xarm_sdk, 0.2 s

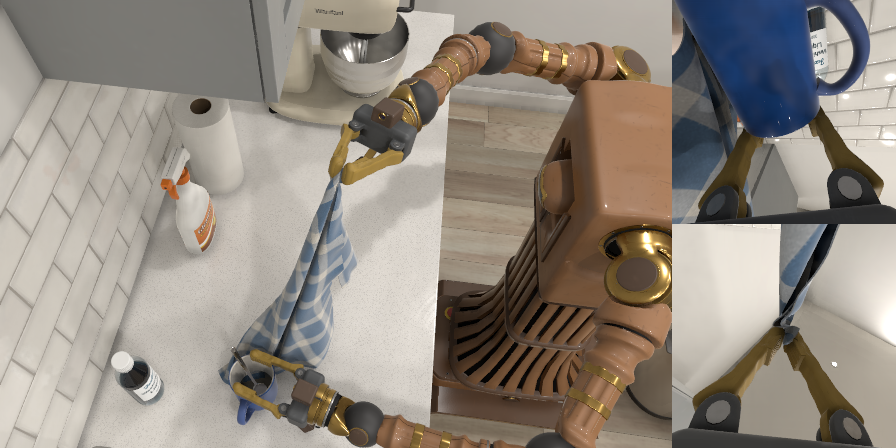R 537 280 507, 39 87 30, -91 42 -1, 2. L 670 441 108, 96 -27 1, 27 96 0, 46. Camera 487 723 1118, 7 -51 -86, -99 -14 0
right.set_servo_cartesian([536.7, 279.6, 506.8, -1.2, 72.3, 64.3])
right.set_gripper_position(18)
left.set_servo_cartesian([670.0, 441.0, 108.0, 5.1, 89.2, -10.3])
left.set_gripper_position(389)

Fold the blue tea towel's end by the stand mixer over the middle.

right.set_servo_cartesian([538.6, 279.7, 512.9, -1.1, 71.1, 64.4])
right.set_gripper_position(39)
left.set_servo_cartesian([671.1, 440.4, 94.2, 174.4, 89.0, 159.1])
left.set_gripper_position(393)
